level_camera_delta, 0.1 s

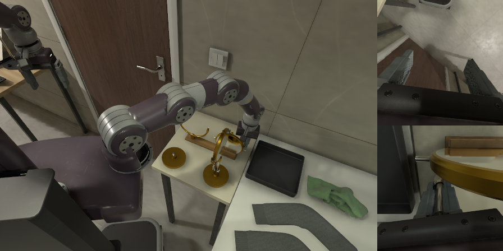R 264 843 656, -1 100 0, -96 -1 29, 15. L -477 472 626, 0 100 0, -100 0 -10, 94. Base. Camera 891, 0 74 68, 100 0 0

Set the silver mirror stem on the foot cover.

R500498500500500500485 L500500500500500500500
